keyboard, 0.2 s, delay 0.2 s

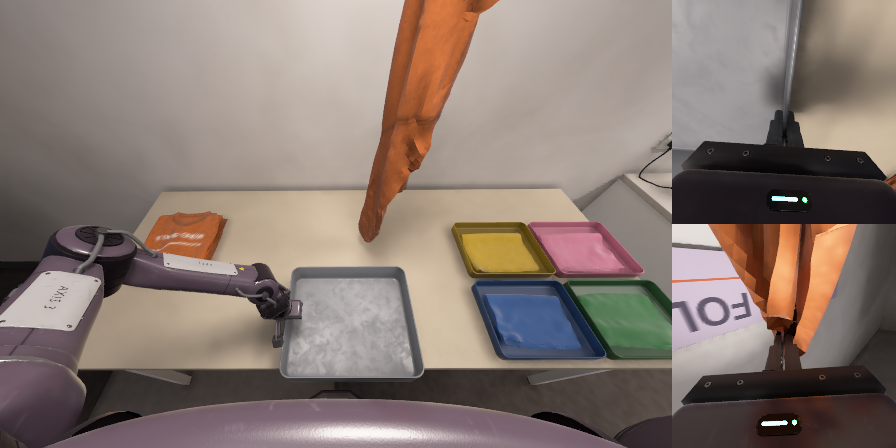R 179 -201 525, -67 0 74, -74 0 -67, 3. L -163 789 271, 0 98 17, -100 0 0, 4. Base. Head 0 50. Camera 844, -1 77 64, 100 1 0

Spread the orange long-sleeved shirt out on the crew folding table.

L> a24 f1 s2 x4
